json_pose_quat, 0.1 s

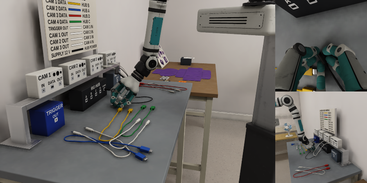R 479 403 23, 15 63 -76, -19 -74 -65, 21, tips 0 -19 146, 18 -6 147, 11 15 147, -11 15 147, -18 -6 146. Base. Camera -516 817 401, 85 -45 -29, -47 -88 0
{"arm": {"position": [0.479, 0.403, 0.023], "rotation": [0.342, -0.932, 0.114, -0.038], "gripper": 0.021, "thumb": [0.000, -0.019, 0.146], "index": [0.018, -0.006, 0.147], "middle": [0.011, 0.015, 0.147], "ring": [-0.011, 0.015, 0.147], "little": [-0.018, -0.006, 0.146]}, "base": [0.000, 0.000, 0.000]}

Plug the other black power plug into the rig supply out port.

{"arm": {"position": [0.478, 0.401, 0.026], "rotation": [0.343, -0.932, 0.114, -0.038], "gripper": 0.009, "thumb": [0.000, -0.015, 0.144], "index": [0.010, -0.003, 0.142], "middle": [0.006, 0.009, 0.142], "ring": [-0.007, 0.008, 0.143], "little": [-0.012, -0.004, 0.142]}}
